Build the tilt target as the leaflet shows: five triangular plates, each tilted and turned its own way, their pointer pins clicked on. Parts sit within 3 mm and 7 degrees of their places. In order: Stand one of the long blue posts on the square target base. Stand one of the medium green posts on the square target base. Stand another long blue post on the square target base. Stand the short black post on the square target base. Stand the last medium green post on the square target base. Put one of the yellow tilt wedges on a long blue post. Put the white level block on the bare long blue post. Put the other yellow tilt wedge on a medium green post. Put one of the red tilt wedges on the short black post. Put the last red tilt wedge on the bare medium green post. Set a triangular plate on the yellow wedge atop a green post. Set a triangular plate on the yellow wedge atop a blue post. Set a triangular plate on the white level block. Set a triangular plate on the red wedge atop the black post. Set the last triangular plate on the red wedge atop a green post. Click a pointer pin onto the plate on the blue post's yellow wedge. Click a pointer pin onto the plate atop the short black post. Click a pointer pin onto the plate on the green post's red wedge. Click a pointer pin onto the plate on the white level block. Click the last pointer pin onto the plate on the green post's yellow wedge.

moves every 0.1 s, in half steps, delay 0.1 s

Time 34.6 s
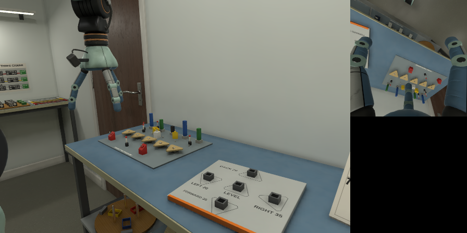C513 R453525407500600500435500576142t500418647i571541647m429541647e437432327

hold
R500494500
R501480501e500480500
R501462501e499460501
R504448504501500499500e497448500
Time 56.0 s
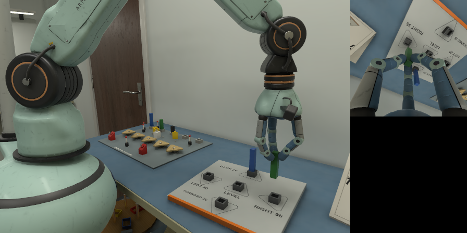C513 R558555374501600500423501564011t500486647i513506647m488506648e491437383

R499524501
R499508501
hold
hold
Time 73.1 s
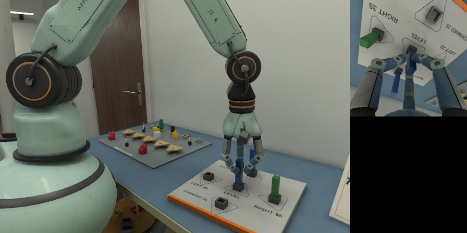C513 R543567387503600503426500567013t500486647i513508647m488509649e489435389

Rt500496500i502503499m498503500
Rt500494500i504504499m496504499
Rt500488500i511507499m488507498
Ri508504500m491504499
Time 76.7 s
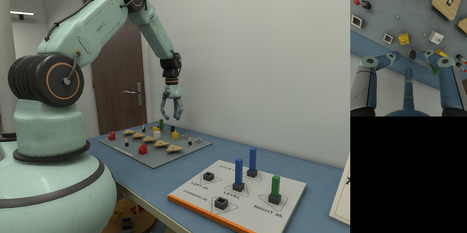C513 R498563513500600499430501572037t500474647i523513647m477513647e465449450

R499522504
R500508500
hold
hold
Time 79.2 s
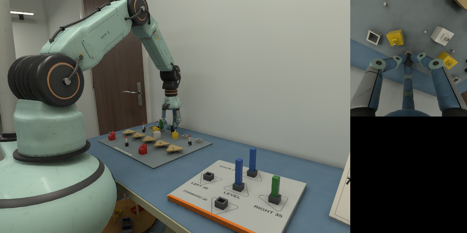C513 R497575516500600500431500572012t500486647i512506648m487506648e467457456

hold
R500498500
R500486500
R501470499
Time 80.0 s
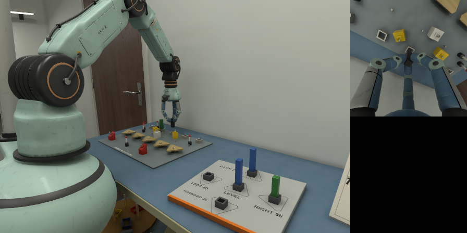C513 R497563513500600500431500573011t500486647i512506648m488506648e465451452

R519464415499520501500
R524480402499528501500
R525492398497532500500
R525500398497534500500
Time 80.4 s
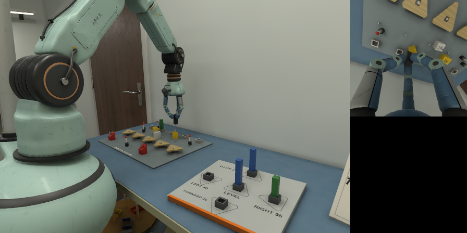C513 R501557494500600500445500583011t500486647i512506648m488506648e465440440

R525504401499534501500
R524502399500532500500
R519502395499532499500
R518504394497534500500
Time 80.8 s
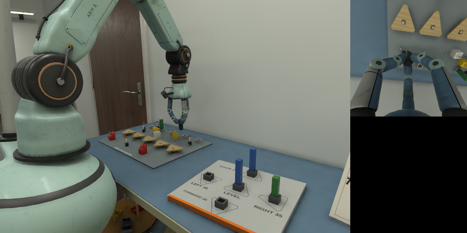C513 R506557472500600501467499594011t500486647i512506648m488506648e466433428

R519506392497534500500
R522504392497534500500
R522504395497532500500
R521506397499532499500
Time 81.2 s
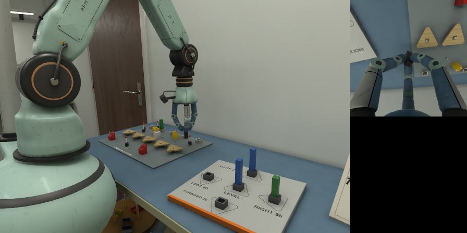C513 R511558449499600500492500600011t500486647i512506648m488506648e467428417

R521504397499532499500
R522502395497534500500
R522504395497534500500
R522506398499532499500
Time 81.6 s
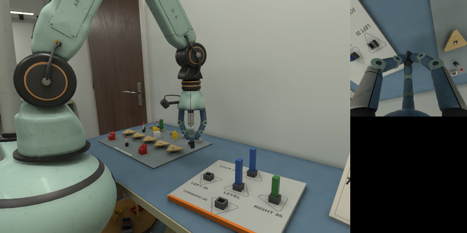C513 R515559426499600500517500599011t500486647i512505648m488506648e469425408

R521508399499532499500
R524510399497534500500
R522510395497534500500
R522508395497532500500
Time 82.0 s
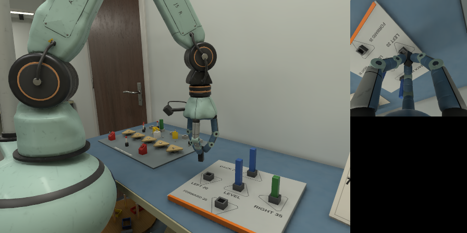C513 R519561404499600500541500591011t500486647i512505648m488506648e472425399

R524506394497532500500
R526506397497530500500
R524508402499522499500
R521514414499516499500
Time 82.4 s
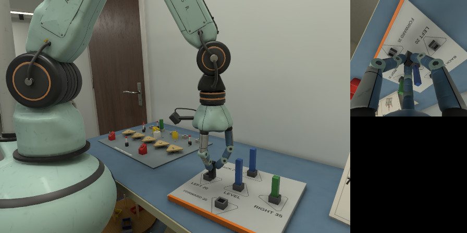C513 R524562382499600500561501580011t500486647i512505648m488506648e477427389

R514522441
R508526469
R503518489
hold
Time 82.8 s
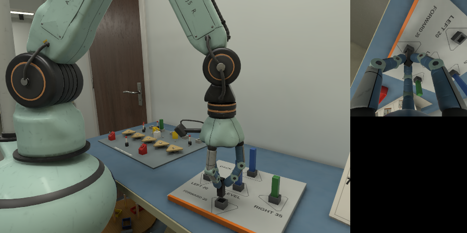C513 R526567370499600500565501576011t500486647i512505648m488506648e482430382

hold
hold
R501506501500502503500
R501510501500502506500
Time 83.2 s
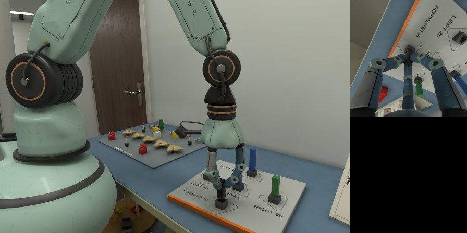C513 R526567370499600499565501576011t500486647i512505648m488506648e482430382

R503512500499502504500
R501514501
R500518500
R500518500
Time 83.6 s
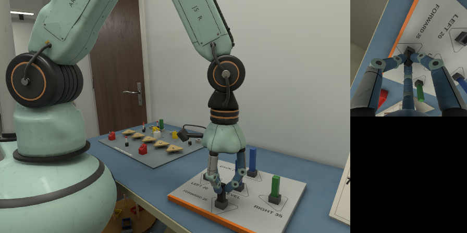C513 R527570371497600499565503576011t500486647i512505648m488506648e485432382

R500516500
R500514500
hold
hold
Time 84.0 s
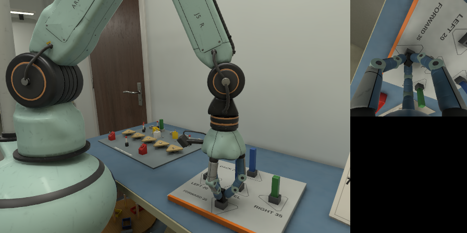C513 R527573371497600499565503576011t500486647i512505648m488506648e488434381

hold
Rt500501500i498500499m501500499
Rt500501500i499500500m501500500
Rt500499500i501500500m499500500
Rt500496500i502501500m498501500
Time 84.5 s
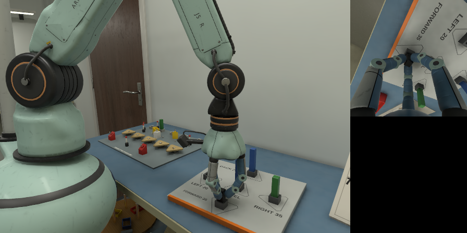C513 R527573371497600499565503576013t500486647i514506648m487506648e488434381

Rt500494500i504503500m497502500
Rt500488500i512509499m488508499
Rt500491500i509507499m491507499
Ri505505499m494505499
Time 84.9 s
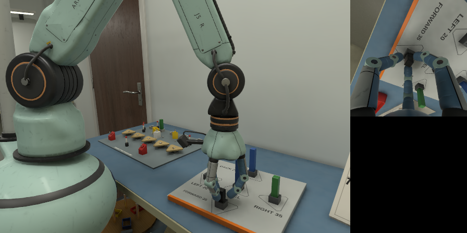C513 R527573370497600499565503576030t500477647i521511648m480510647e488435381

Ri501501499
hold
R500488500
R500472500
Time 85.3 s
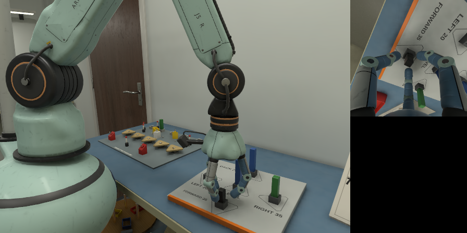C513 R527573371497600499565503576037t500474647i523513647m477513647e488435381

R497458511
R493452527
R485456555
R478468582
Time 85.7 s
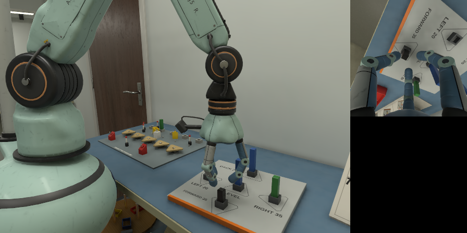C513 R526564375497600498565503576037t500474647i523513647m477513647e482430383

R472482599501502501500
R471492603
R468496603501502499500
R467498602501502499500
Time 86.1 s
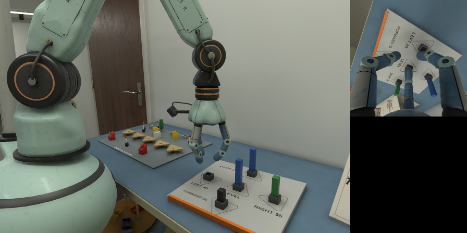C513 R520560396497600498566503575037t500474647i523513647m477514647e474426393

R467498602503502500500
R468498601503502500500
R468498603503502500500
R469498605503502500500
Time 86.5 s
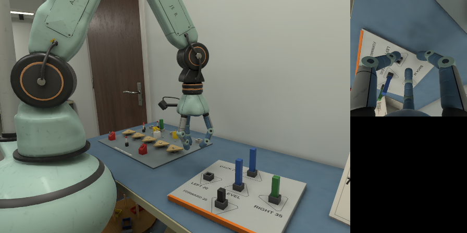C513 R513560418498600498567503574037t500474647i523513647m477514647e469424402

R469498605501502501500
R468498606501502501500
R471498606503504500500
R472498608
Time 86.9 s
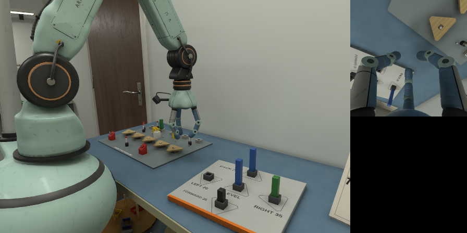C513 R506559440498600498569502573037t500474647i523513647m477514647e466425412

R472498608503502500500
R471500606
R471498603503502500500
R472496605
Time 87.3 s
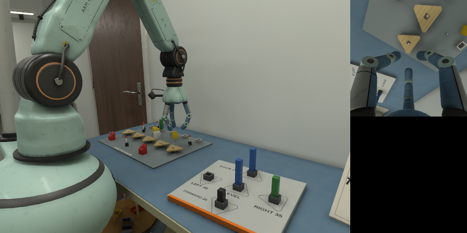C513 R500559463499600499570502572037t500474647i523513647m477514647e464428422

R471496606503502500500
R472498605
R472500605500502500500
R471500606500504500500
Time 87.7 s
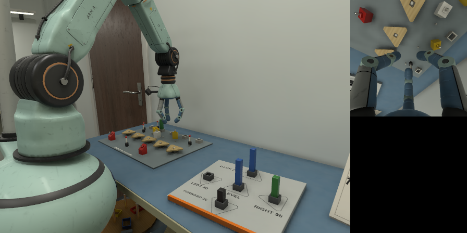C513 R494558486499600499571501571037t500474647i523513647m477514647e462433432

R469500605
R468500603503502500500
R469500605
R471502603503502500500
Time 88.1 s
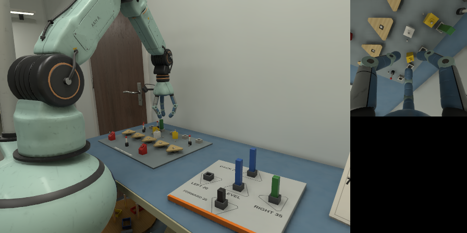C513 R488558509500600499572501569037t500474647i523513647m477514647e460441445

R472504596
R475508585
R482518558
R492526528
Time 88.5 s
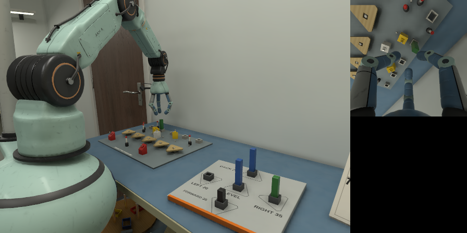C513 R482559529500600499573501568037t500474647i523513647m477514647e457452456

R499520510
R500506503
hold
hold
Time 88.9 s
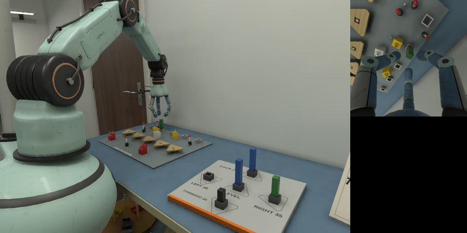C513 R482562531500600500573501568037t500474647i523513647m477514647e457457460

R501510499
R503518500
R503526500
R503528500
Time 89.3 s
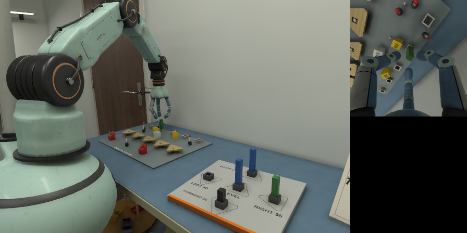C513 R482565531499600500573500569037t500474647i523513647m477514647e458458460

R503528500
R501522501
R500512500
hold
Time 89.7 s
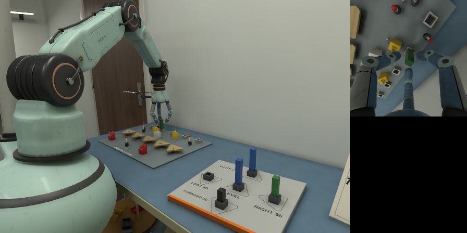C513 R482570531499600500573500568037t500474647i523513647m477514647e458461462

hold
hold
Rt500513500i491495501m509495501
hold
Ri490495500m510494500
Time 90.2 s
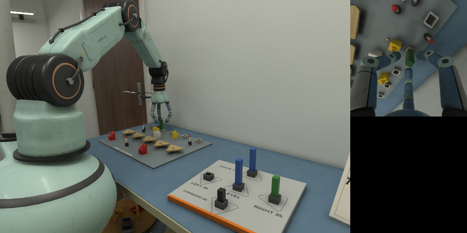C513 R482570531500600500573500569033t500476647i522512647m478513647e458461462

Ri492496499m508495499
hold
Ri494497499m506497498
Ri491496497m509497497
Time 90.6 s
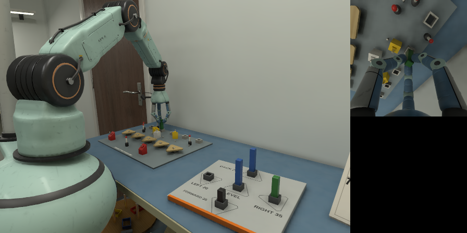C513 R482570531500600500573500569013t500486647i513507648m486507648e458461462

Ri488495496m511496495
Rt500501499i486495494m514496494
Rt500501498i485496492m515497492
Rt500502497i485498492m517498491
